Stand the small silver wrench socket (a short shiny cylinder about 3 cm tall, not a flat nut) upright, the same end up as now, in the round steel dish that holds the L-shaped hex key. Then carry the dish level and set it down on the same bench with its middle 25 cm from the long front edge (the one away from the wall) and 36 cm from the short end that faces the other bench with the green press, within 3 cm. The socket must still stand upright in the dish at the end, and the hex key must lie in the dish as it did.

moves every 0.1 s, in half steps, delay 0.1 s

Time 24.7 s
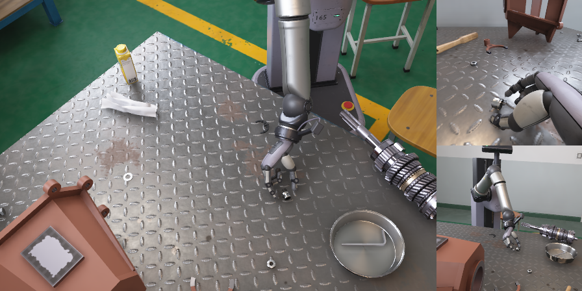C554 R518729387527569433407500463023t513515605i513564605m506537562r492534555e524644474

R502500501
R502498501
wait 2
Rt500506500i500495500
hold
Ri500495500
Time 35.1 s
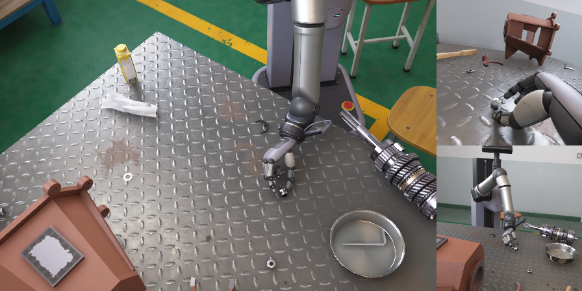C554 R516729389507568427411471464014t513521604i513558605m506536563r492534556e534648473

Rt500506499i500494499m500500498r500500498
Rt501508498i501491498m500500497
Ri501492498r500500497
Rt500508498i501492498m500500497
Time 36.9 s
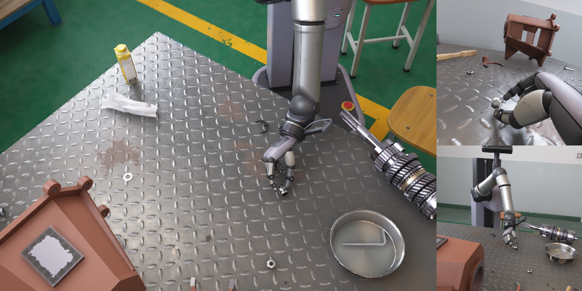C554 R516727389507568427411471464010t513524604i513555605m506538553r492535547e534647474

hold
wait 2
R499498502501500503500
R499498502500498504500
R500498500502496505500
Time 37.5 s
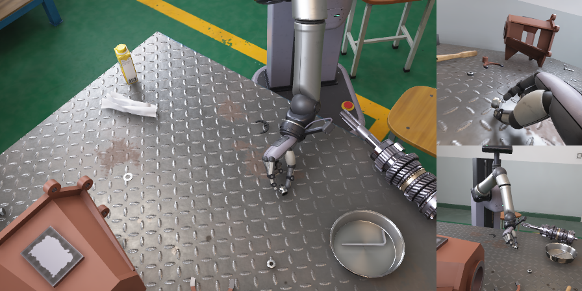C554 R516727389507568427411470464010t513524604i513555605m506538553r491536547e534646474

R502498501502492508500
R503496499503492511500
R503496499502490513500
R503496499502488513500
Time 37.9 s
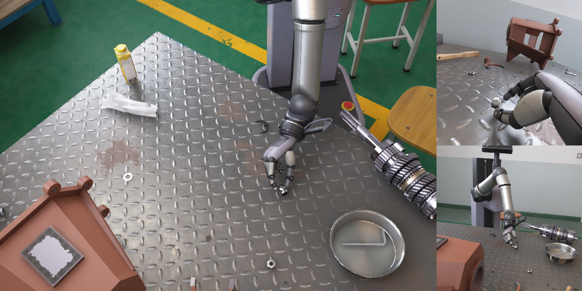C554 R517727389506569428415466460010t513524604i513555605m506538553r491536547e535647474

R502496501504486514500
R502496501505486516500
R503496499504484518500
R503496499504484521500
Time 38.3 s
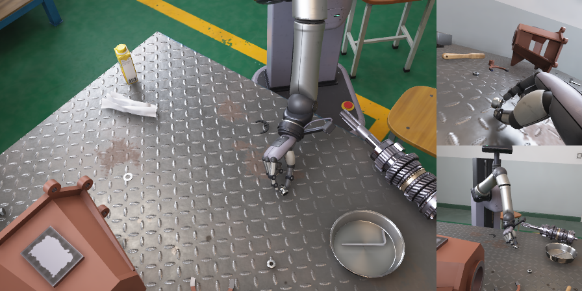C554 R517726389506571430421460453010t513524604i513555605m506538553r491536547e535646475

R503496499504482521500e493498501
R503494499505482524500e482494499
R503494499505480524500
R503494499507478524500
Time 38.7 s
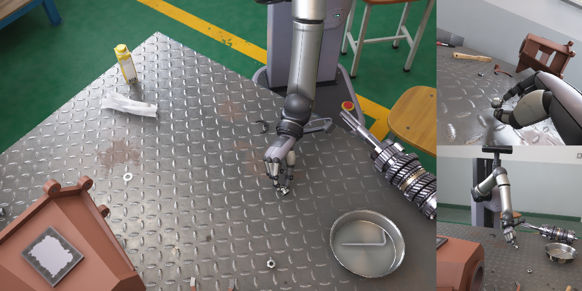C554 R517726388504574433432453444010t513524604i513555605m506538553r491536547e534646475

R505496498506476526500
R505496498506476526500
R505496498507476529500
R505494498507476529500
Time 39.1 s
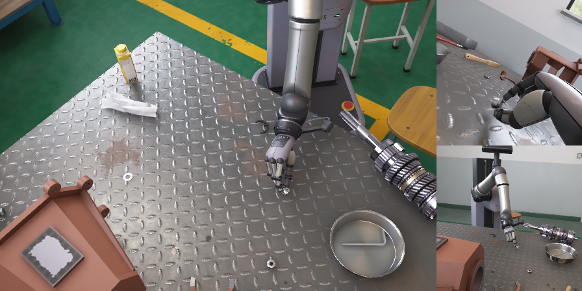C554 R518726388501577436448446434010t513524604i513555605m506538553r491536547e534646475

R505494498507476529500
R504496497507474529500
R504496497508474532500
R503496499508474532500
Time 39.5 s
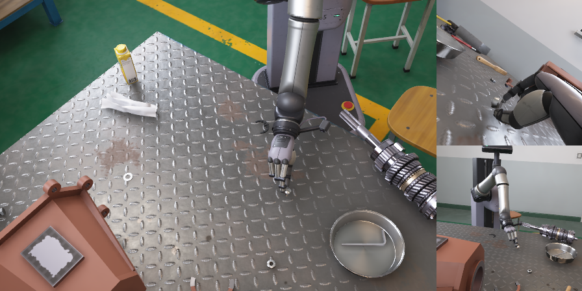C554 R518726388497579439469442425010t513524604i513555605m506538553r491536547e534645475

R504496500508474532500
R505496498508472532500
R505496498508472532500
R505496498508472532500
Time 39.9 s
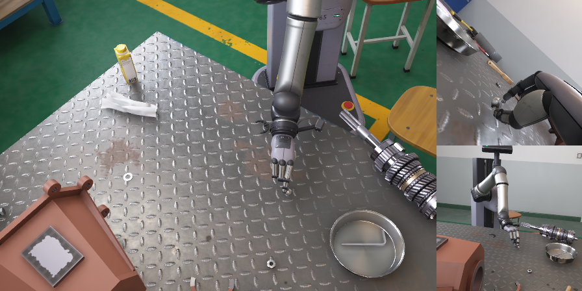C554 R519725388492581442489441420010t513524604i513555605m506538553r491536547e534645475

R505498498508474532500
R505498498508474532500
R505498498508474532500
R506498501508472532500
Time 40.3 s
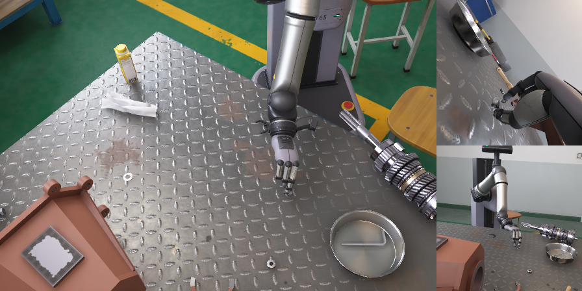C554 R519725387485581444516446417010t513524604i513555605m506538553r491536547e534645476

R504498500508472532500
R504498500508474532500
R504498500509474530500
R504498500507476529500
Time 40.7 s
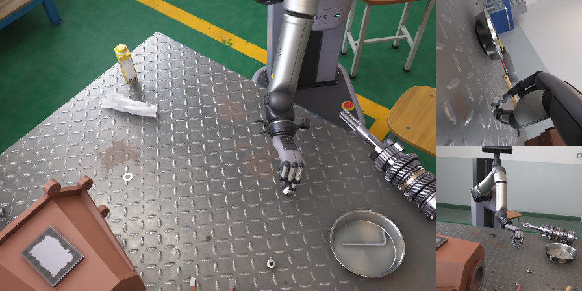C554 R519725387479581445538455419010t513524604i513555605m506538553r491536547e533644476

R505498498507476529500
R505500498507476529500
R505500498508476527500
R504500500506478526500
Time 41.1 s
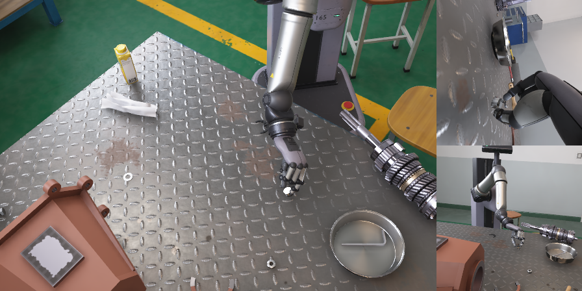C554 R520725387473579445556466425010t513524604i513555605m506538553r491536547e533644476

R504498500507478524500
R504498500505480524500
R503500502505480524500
R502500501504482521500
